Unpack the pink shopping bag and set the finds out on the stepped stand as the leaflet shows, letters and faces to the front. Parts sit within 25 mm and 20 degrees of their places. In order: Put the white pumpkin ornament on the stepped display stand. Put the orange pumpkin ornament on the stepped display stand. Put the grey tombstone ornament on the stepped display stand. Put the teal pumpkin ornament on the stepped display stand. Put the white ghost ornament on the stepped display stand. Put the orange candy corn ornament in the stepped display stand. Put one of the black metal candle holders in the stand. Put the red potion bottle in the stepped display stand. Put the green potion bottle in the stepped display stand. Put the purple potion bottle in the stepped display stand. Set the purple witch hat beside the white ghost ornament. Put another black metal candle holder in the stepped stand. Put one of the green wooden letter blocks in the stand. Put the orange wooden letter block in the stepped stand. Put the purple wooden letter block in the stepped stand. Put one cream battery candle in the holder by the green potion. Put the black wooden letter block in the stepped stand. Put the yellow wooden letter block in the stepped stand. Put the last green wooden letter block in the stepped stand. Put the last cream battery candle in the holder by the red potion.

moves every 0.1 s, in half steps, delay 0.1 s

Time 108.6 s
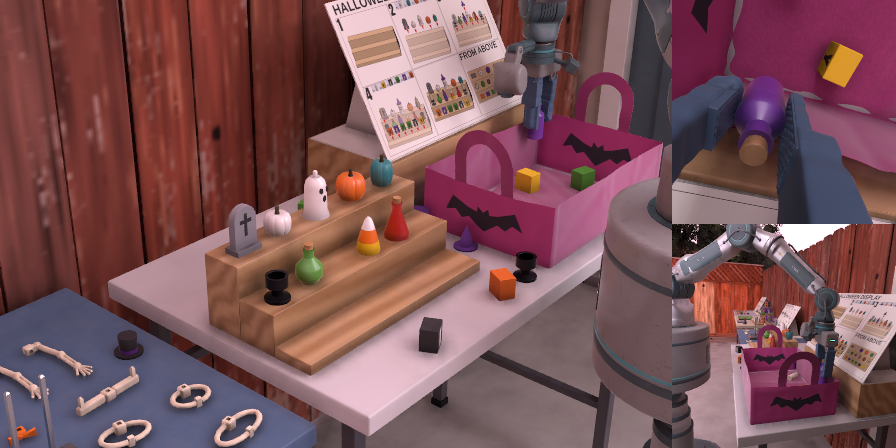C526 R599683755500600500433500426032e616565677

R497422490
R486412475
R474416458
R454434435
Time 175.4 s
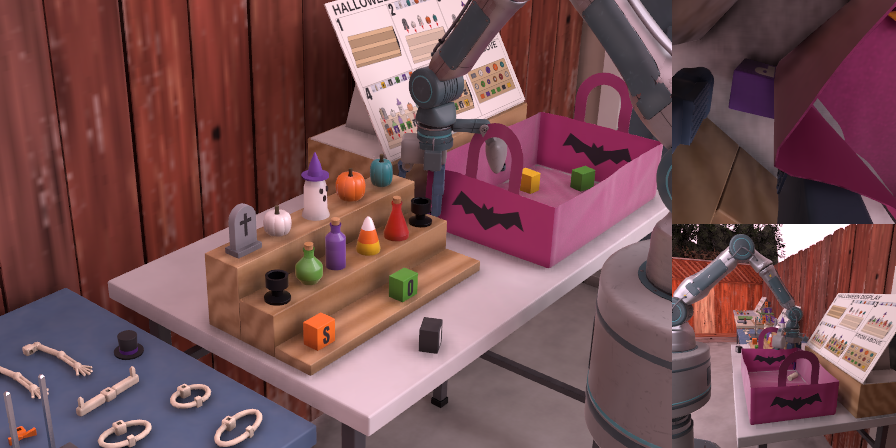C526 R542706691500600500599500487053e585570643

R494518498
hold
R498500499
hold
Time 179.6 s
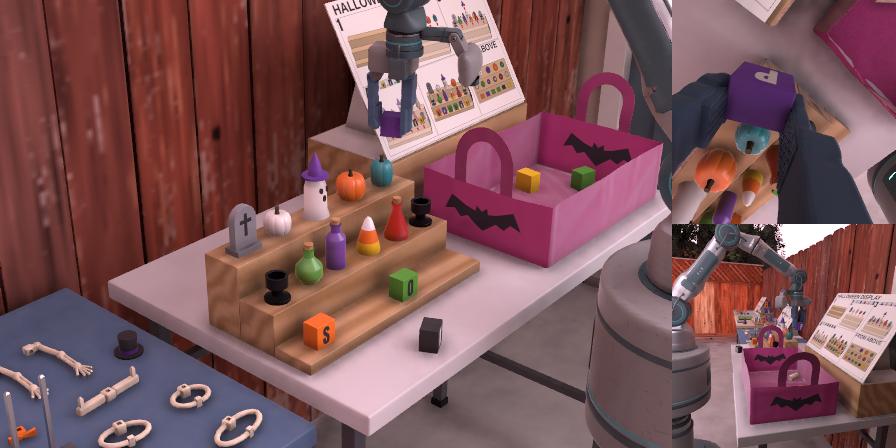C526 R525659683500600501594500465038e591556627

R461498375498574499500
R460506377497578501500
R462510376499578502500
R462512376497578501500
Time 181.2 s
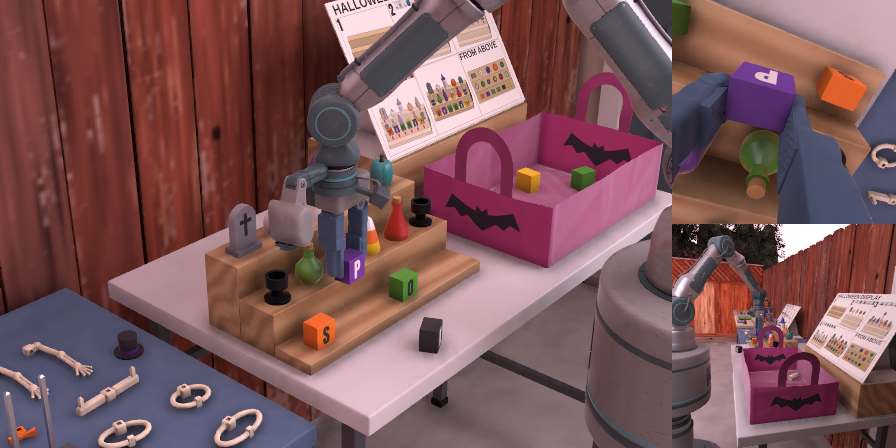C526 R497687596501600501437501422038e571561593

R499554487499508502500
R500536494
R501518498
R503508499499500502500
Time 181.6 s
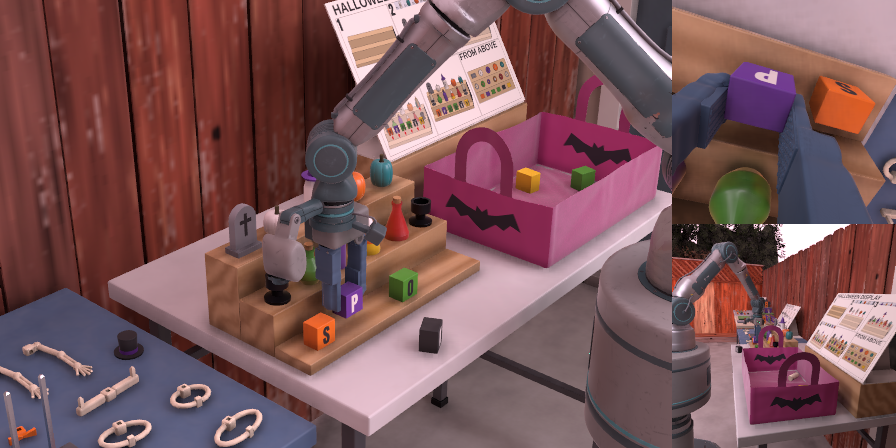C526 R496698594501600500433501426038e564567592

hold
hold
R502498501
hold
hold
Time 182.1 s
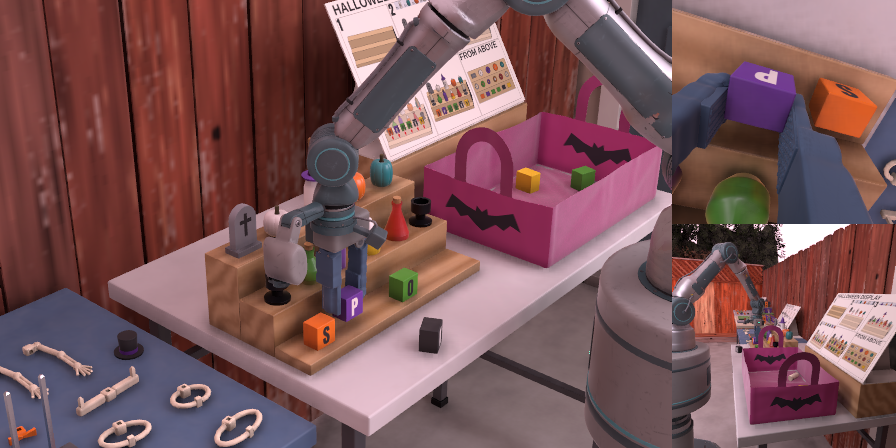C526 R496699593500600500433500426038e564567592

hold
R504496501
R506496502
hold
hold
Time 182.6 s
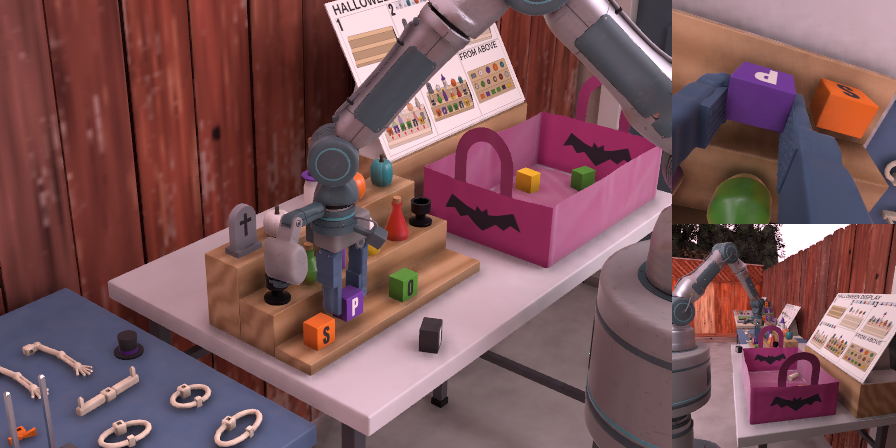C526 R496699594500600500433500426038e564567592

hold
R502508501
R501518503
R499522502
R500520500
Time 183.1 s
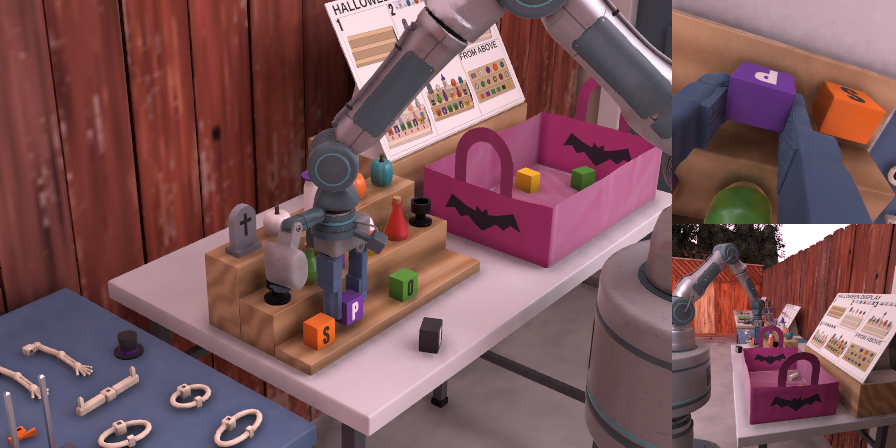C526 R496702594500600500433500426038e563568592

R503514499
R504508500500500500515
hold
hold
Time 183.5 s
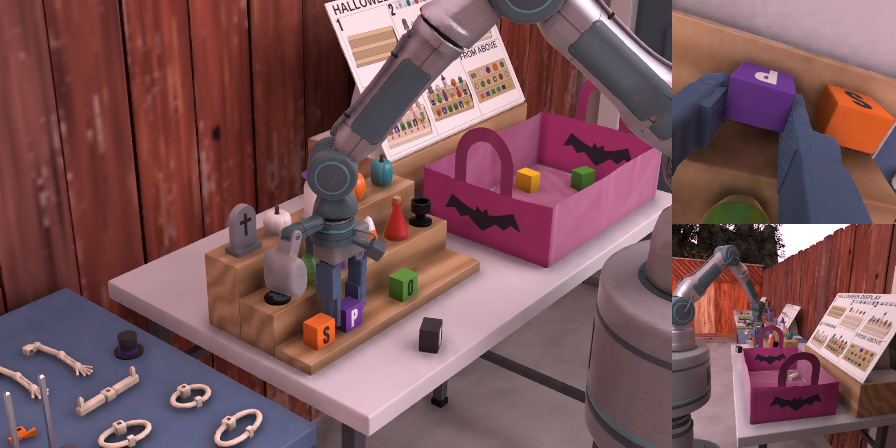C526 R496705594500600500433500426042e561570592

R502500501
hold
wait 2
R499484497
R498468495
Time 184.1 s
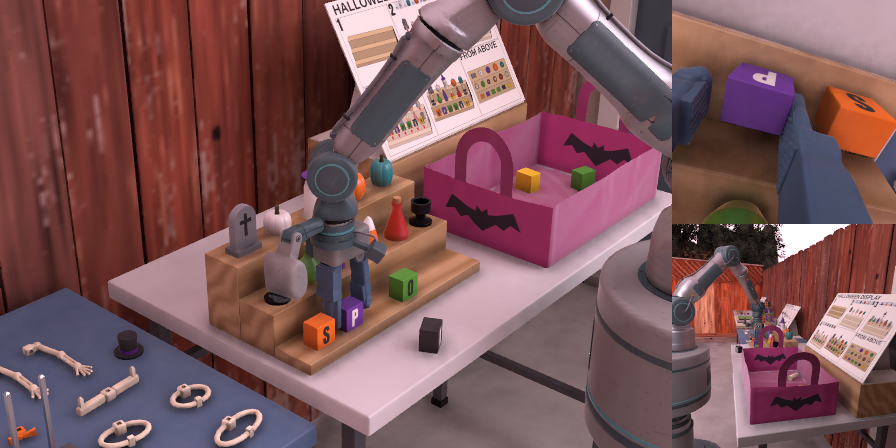C526 R496705594500600500433500426054e560570592

R498442495
R500418500
R497394507500502500500
R492382516
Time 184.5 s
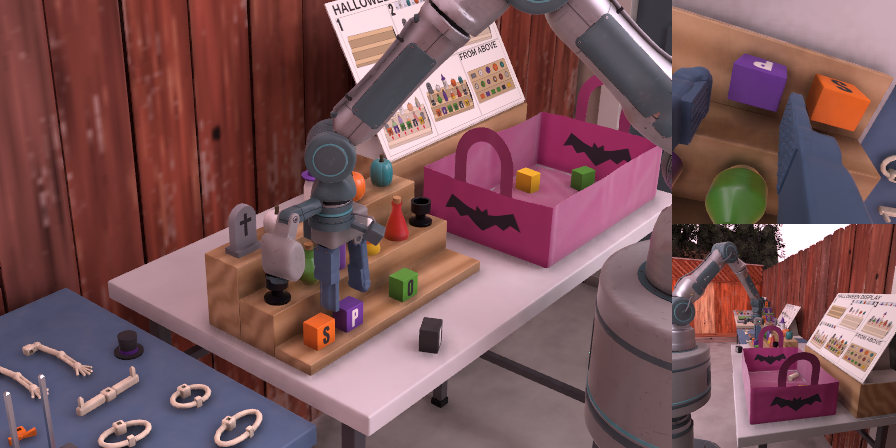C526 R495695593500600500433500426054e565566591

R480382531497504497500
R470390544495508496484
R458402559496510494500
R452412569496510494500
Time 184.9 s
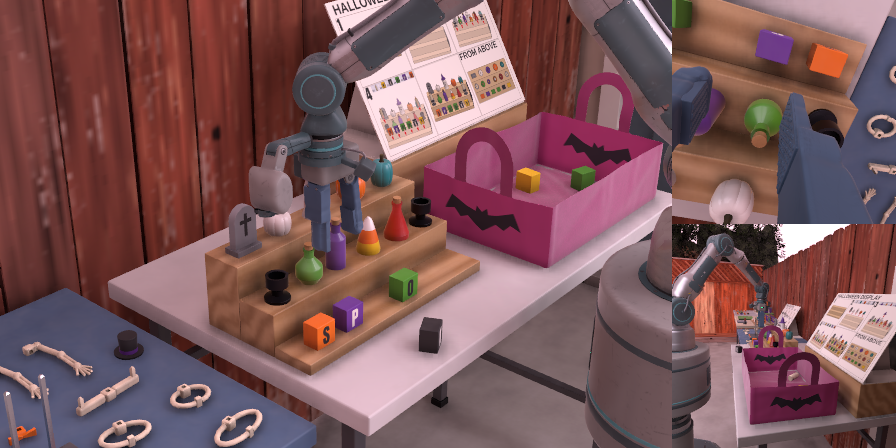C526 R491671599501600498431499428054e573559594

R442422578494512493500
R435430584493512495500
R431448589493514495500
R434468588494514493500
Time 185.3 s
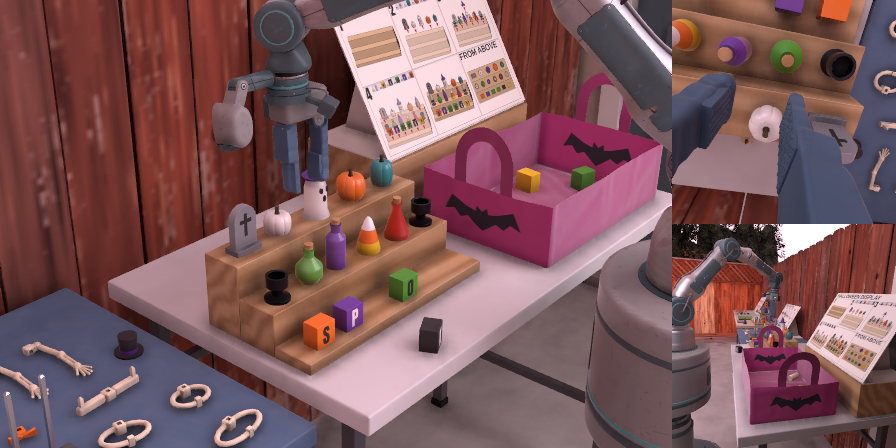C526 R479655614505600494425500434038e567565602

R438502581494512493500
R446536571495510496500
R458574559496508499500
R467598545496506499500
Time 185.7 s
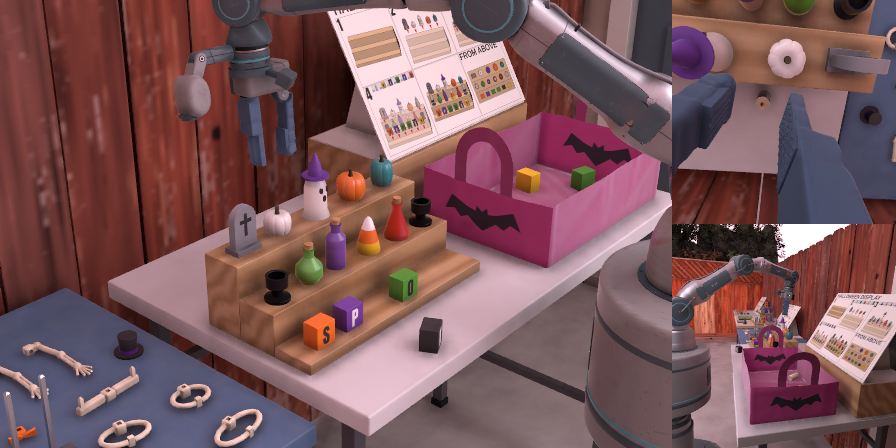C526 R466654631508599489420500440038e552585612

R477612536498506499500
R484612530498504499500
R489596522500504500500
R489578517
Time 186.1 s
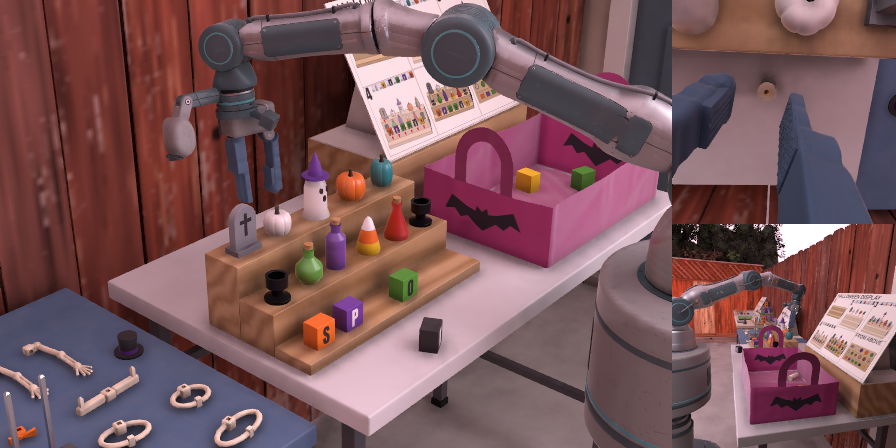C526 R460675639510599486417500444038e544602619

R493552512499502502500
R498534510
R500518506
R502508501500500500500
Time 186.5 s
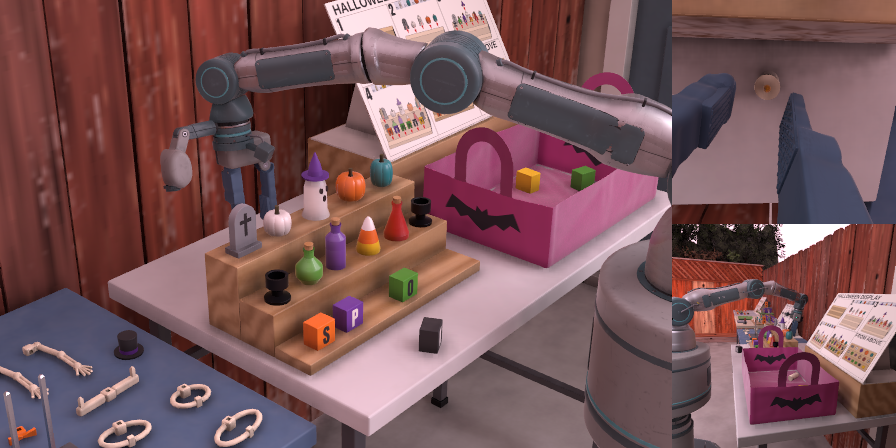C526 R458688642509599485416500445038e541612621

hold
hold
hold
hold
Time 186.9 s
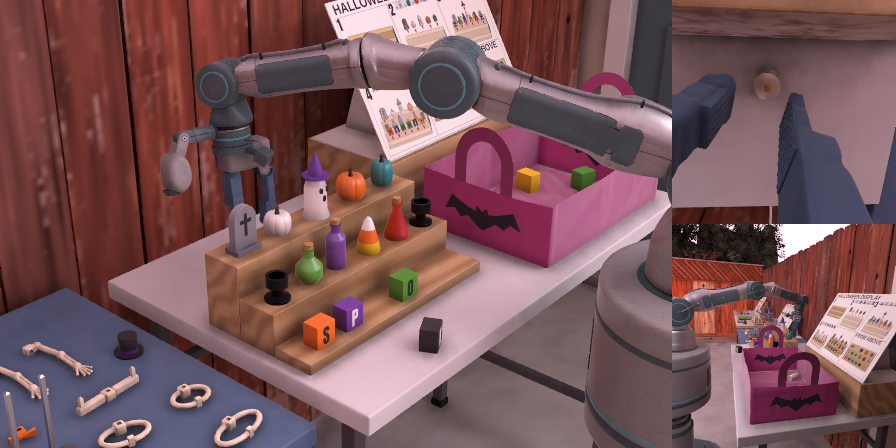C526 R457689642509598485416500445038e541613621

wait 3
R506512496
R507528494
R509540493
R509544493
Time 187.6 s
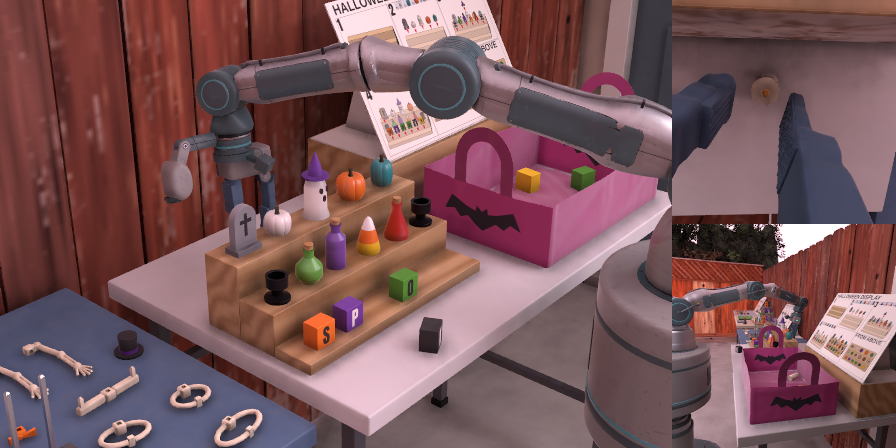C526 R458694641509598485416500445038e541614621

R511546494
R511544494
R511534498
R511522500
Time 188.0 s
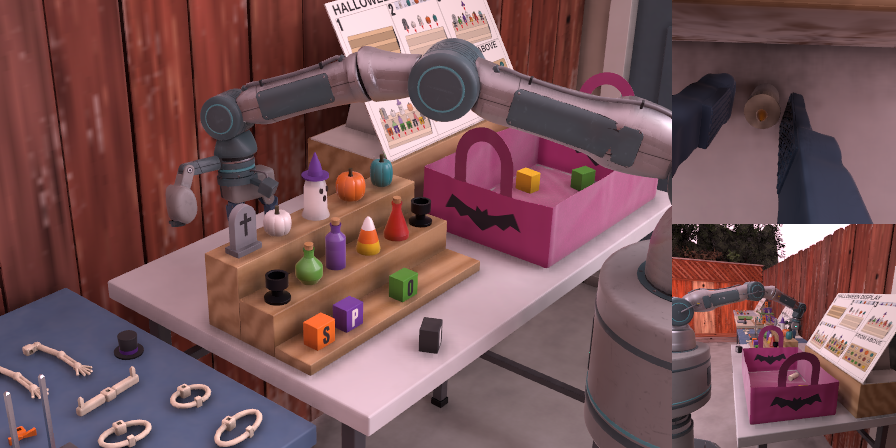C526 R459704640510598485416500445038e541614621

R508510501
hold
hold
R504496500500500500475
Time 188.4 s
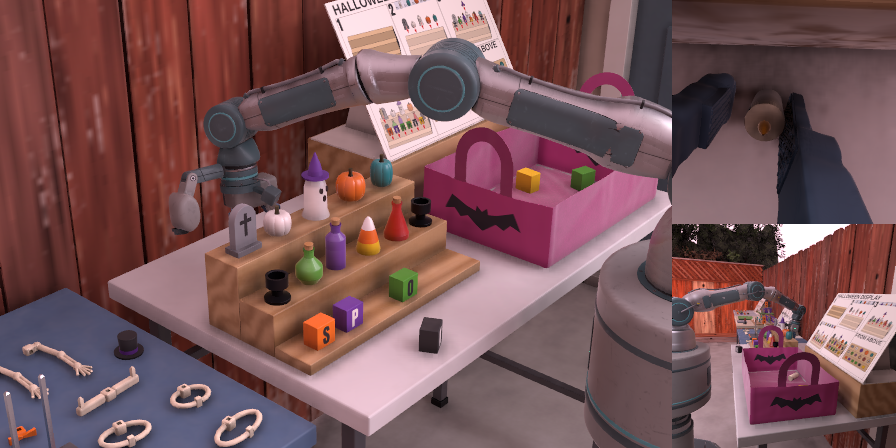C526 R460706640509598485416500445038e541614621

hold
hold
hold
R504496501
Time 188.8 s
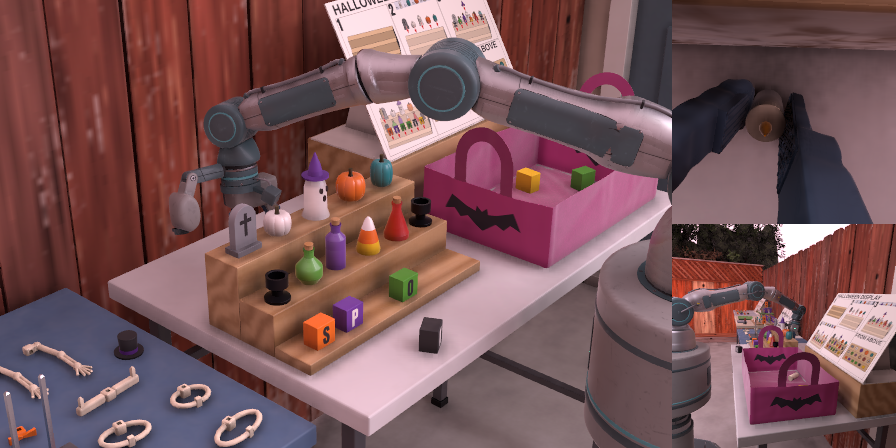C526 R460706640510598485416500445024e541614621

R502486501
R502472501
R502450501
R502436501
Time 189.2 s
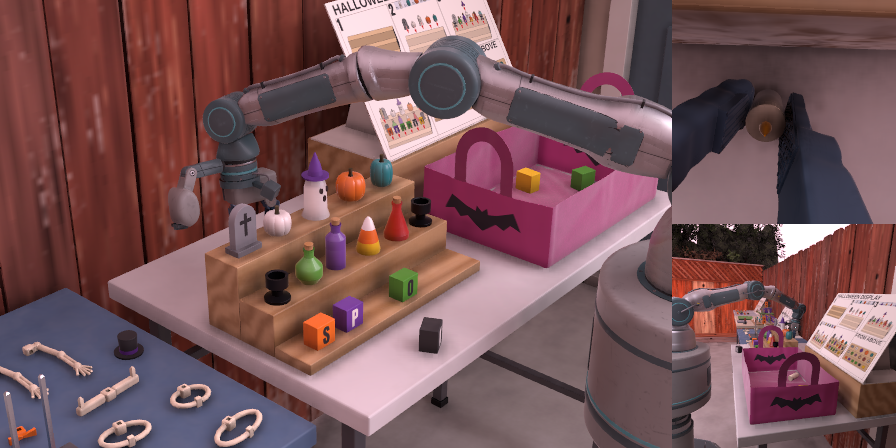C526 R460703640510598485416500445025e541613621

R501436503
R504450501
R504470501
hold
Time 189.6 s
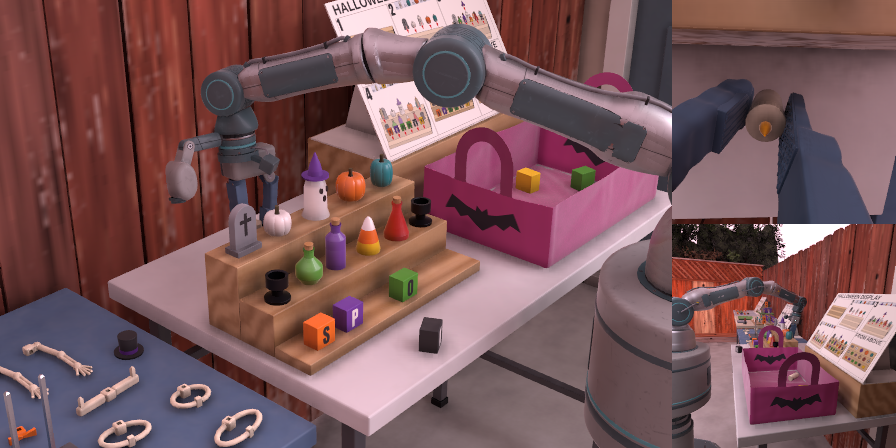C526 R460691640509599486416500445024e542609620

hold
hold
R505484498
R505470493
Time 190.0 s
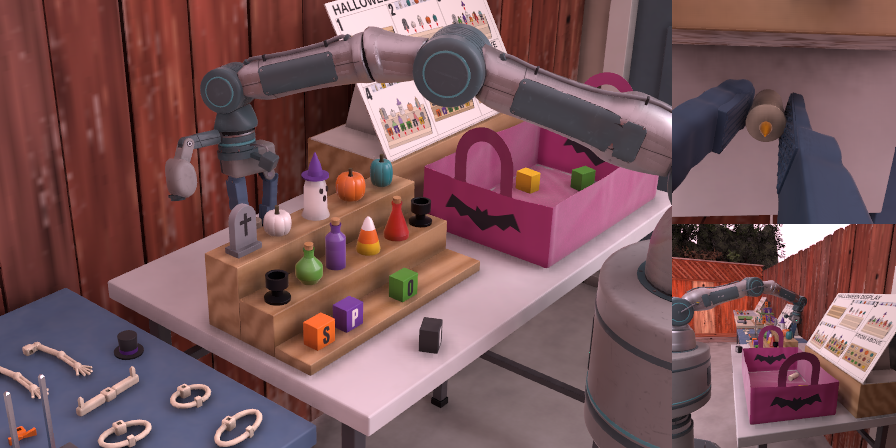C526 R460691641510598485416500445024e542609620

R504446489
R507426483
R513404471
R521396457
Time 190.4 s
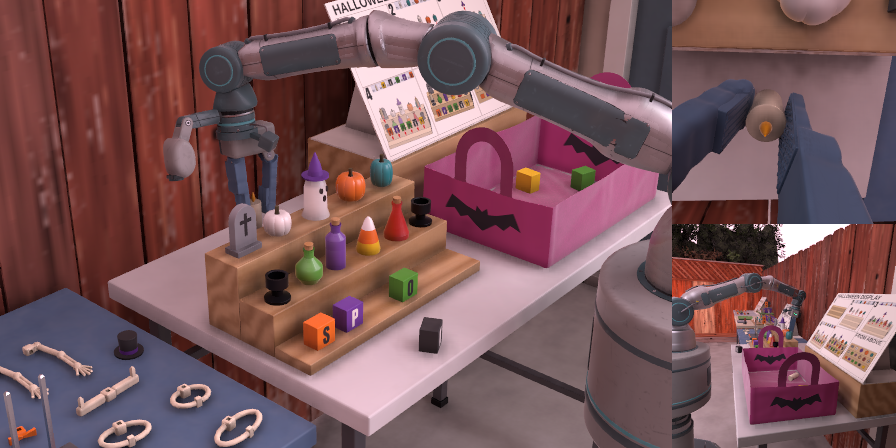C526 R460679638509599486416500445024e544603619

R525398437
R522406421
R523418408
R525430402
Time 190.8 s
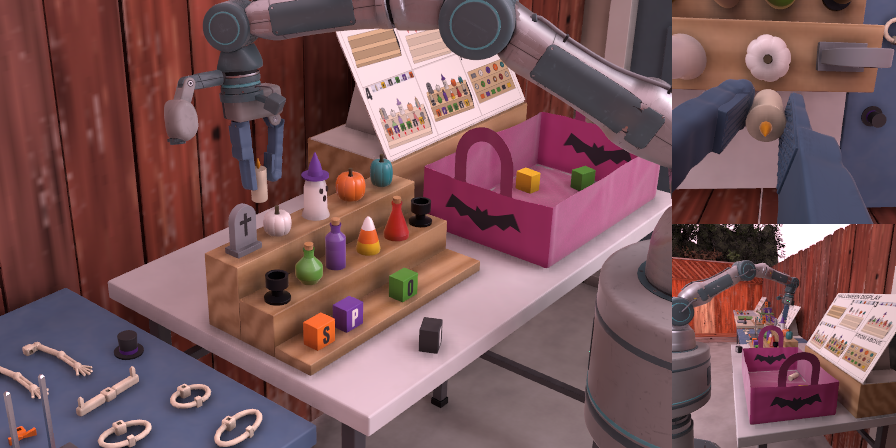C526 R464659624509599486416500445024e550588612

R528456406
R526484416
R521518429
R519540441
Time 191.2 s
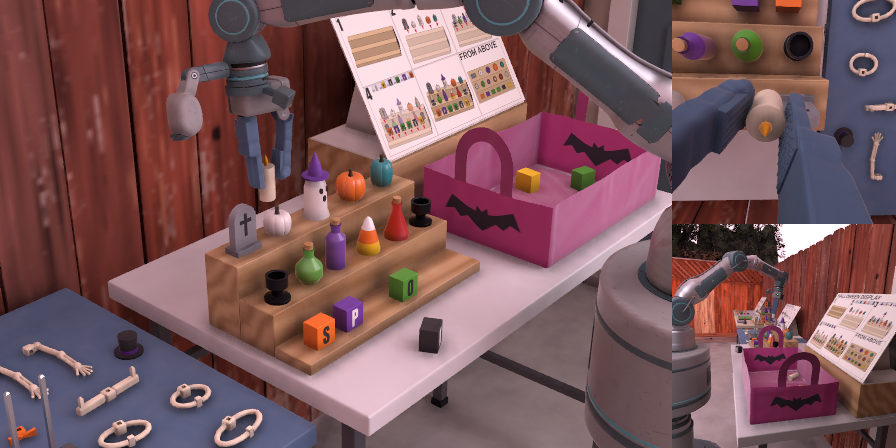C526 R469653605509599486416500445024e556577602

R515556450
R512560458
R509556465
R509548471
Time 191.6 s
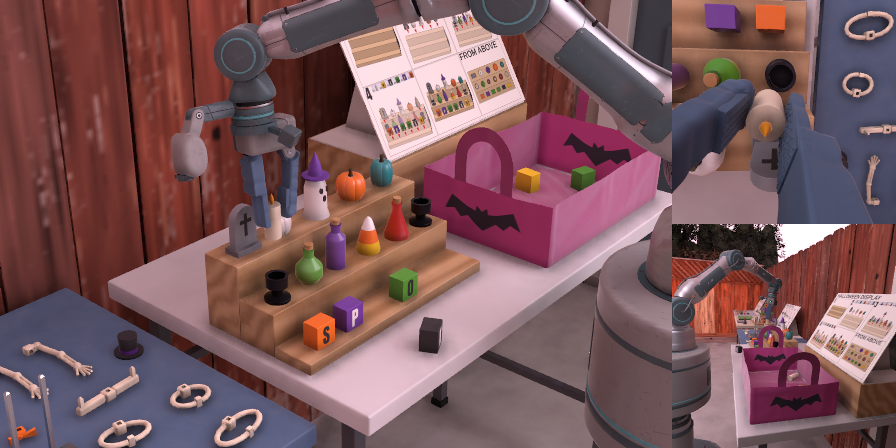C526 R471665595510598486416500445024e556575597

R509538478
R507528481
R506518490
R505512493
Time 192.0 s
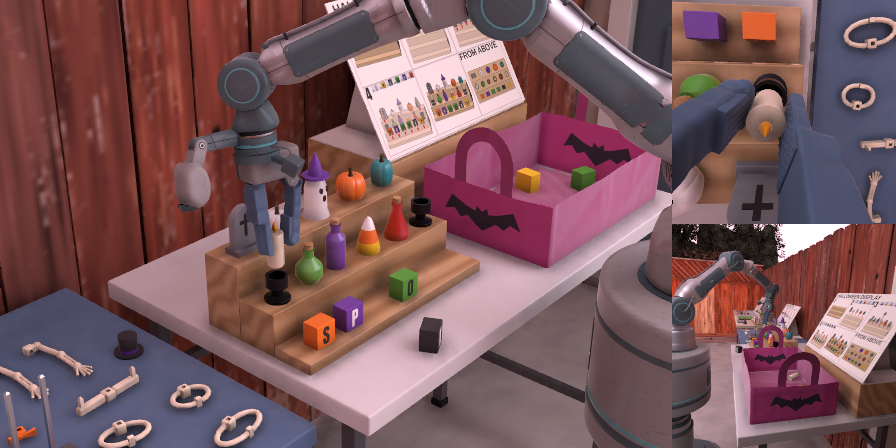C526 R472673590510598486416500445024e555576594

R503506497
hold
hold
R503496499
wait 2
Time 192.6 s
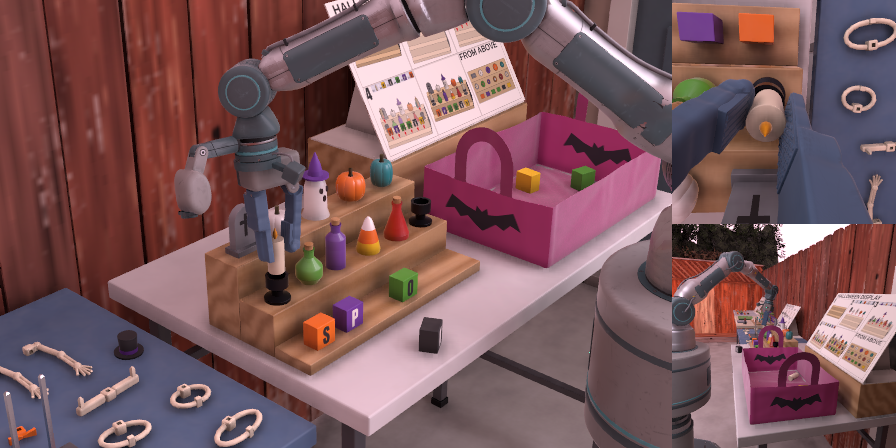C526 R472675589510598485416500445024e555577594

R503500503
R502502505
R502506505
R501508503
R502508501
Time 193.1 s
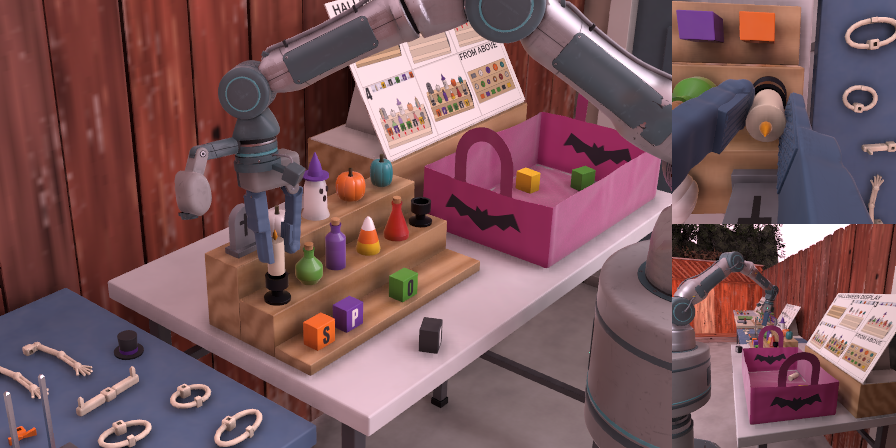C526 R472676590510598485416500445024e555577594

R502506501
R504506501
R504506501
hold
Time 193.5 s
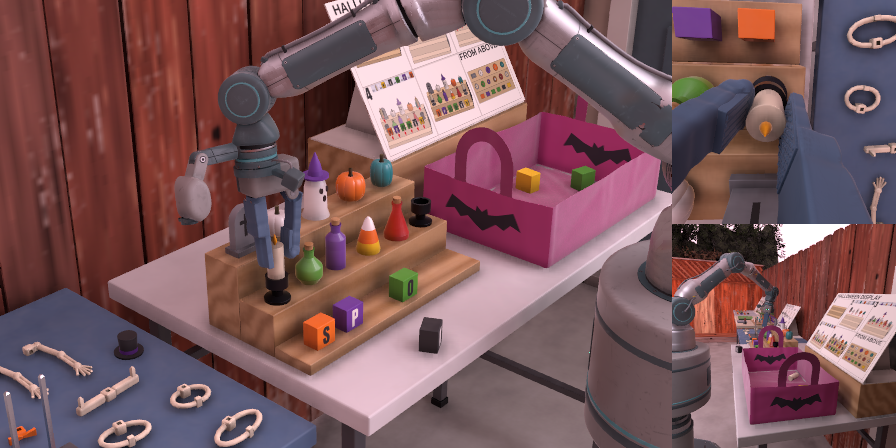C526 R472678590510598485416500445024e554578594

R504498500
hold
hold
R502502501
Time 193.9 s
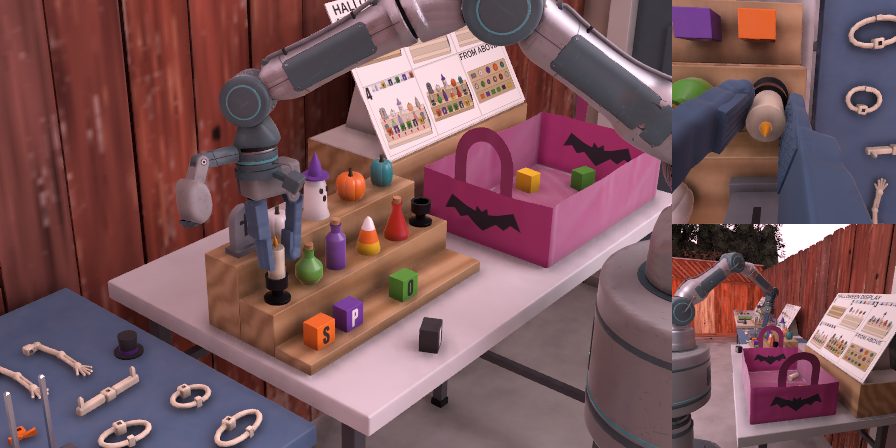C526 R472678590509598485416500445024e554578594

R502508501
R502510501
R502508501
R502506501
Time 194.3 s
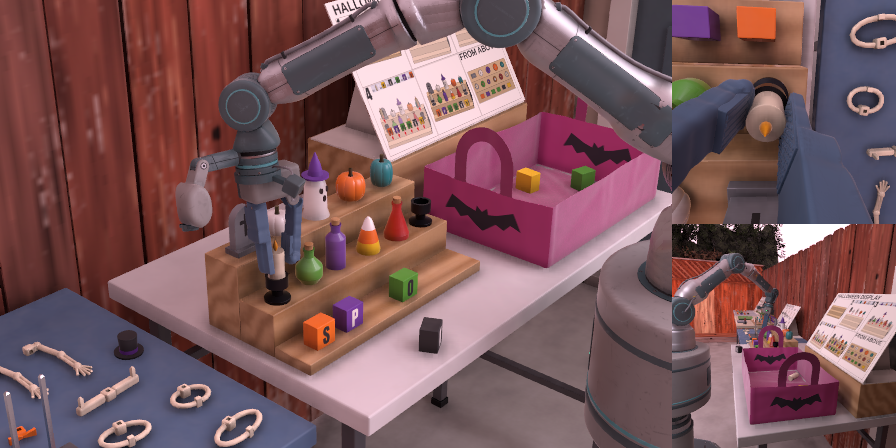C526 R472680590510598485416500445024e553579594

R502504501500500500515
hold
hold
hold
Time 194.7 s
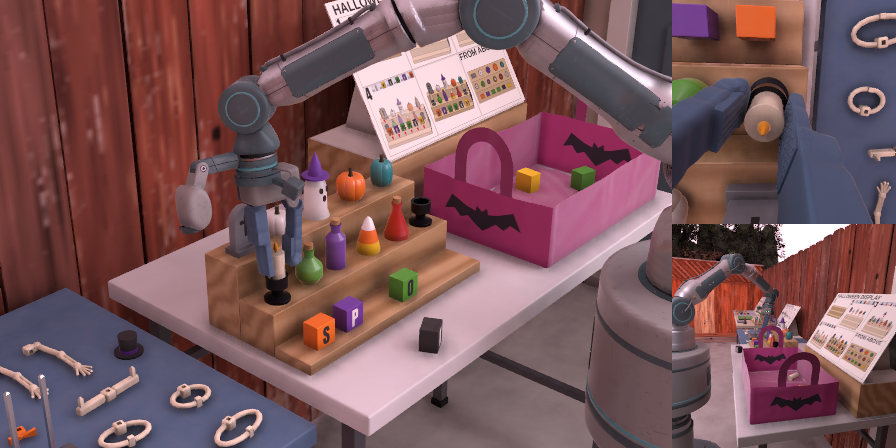C526 R472681590510598485416500445036e553580594

R504496500
hold
hold
hold
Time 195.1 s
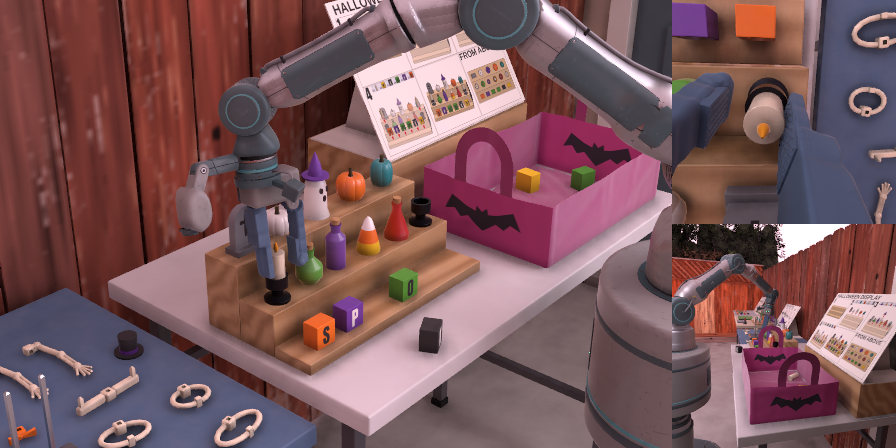C526 R472682590510598485416500445039e553579594

R501484498
R499468497
R499444497
R503426499
R516416498501496503500
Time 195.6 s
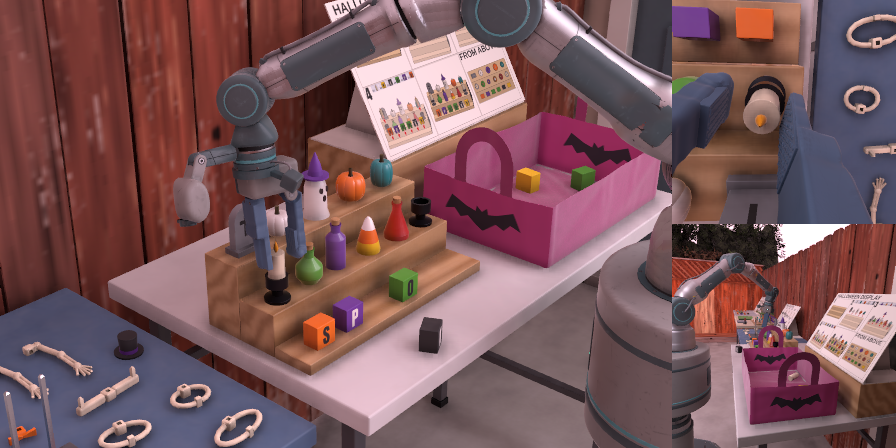C526 R471676590510598485416500445039e554578594

R529424496501490503500
R550454494502482505500
R567494494502476505513
R585530490504470506500
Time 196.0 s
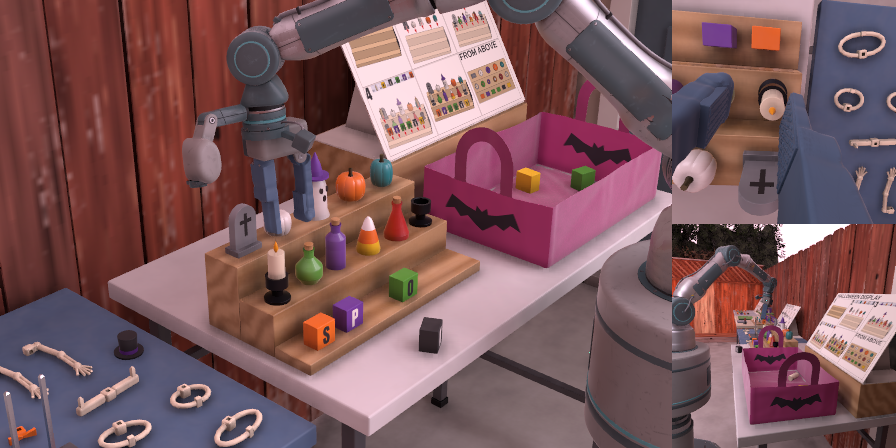C526 R477662589508599487420499439039e562569593

R594554489504466506500
R599566487504464506500
R601568490504464506500
R602566490506464507500
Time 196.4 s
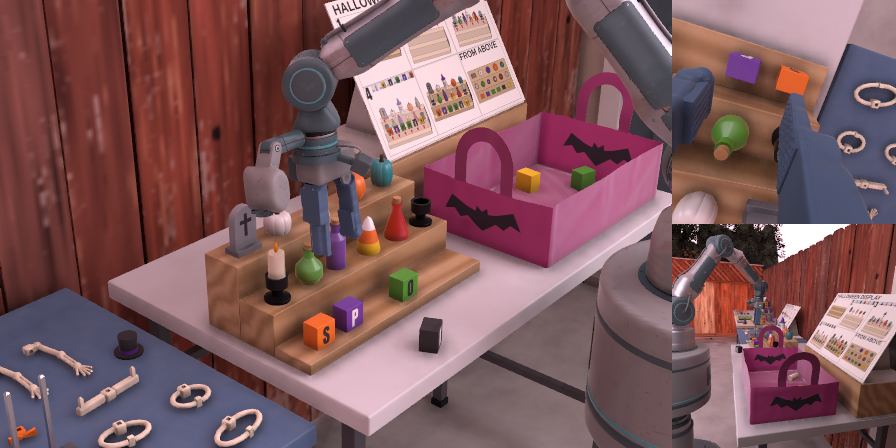C526 R495672587506599491437497422052e573559591

R602566490506464507500
R600564492506466507500
R595562492505468504500
R583552491505472504500
